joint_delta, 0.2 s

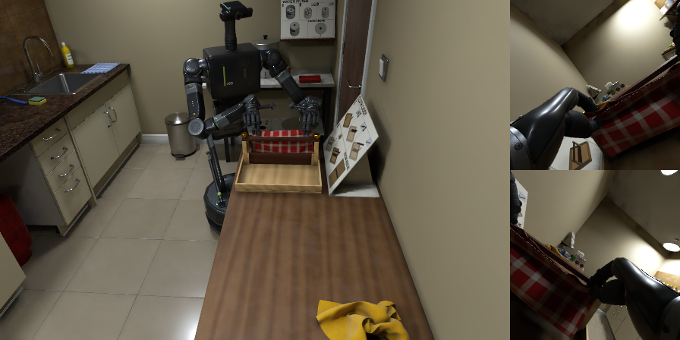R joints 45 9 -59 109 -42 -94 63, 553 -51 137, 70 -23 -67, 64 -21 74, 0, tips 14 45 125, 25 56 127, 6 59 124, -10 43 56, -22 42 51. L joints 36 25 -17 96 53 -35 -16, 646 153 137, 64 -38 -67, -58 34 -74, 2, tips 15 -43 124, 23 -57 125, 7 -61 125, -10 -43 56, -22 -42 51. Torso joints 248. Base. Camera 1894 -475 833, -81 25 -54, 32 95 -4

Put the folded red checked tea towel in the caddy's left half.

R491507499491496513513500t503519493i496487495m500495498r500500500l500500500 L499499493485511516485498t501484493i498509497m499509497r500500500l501501501 B500500500
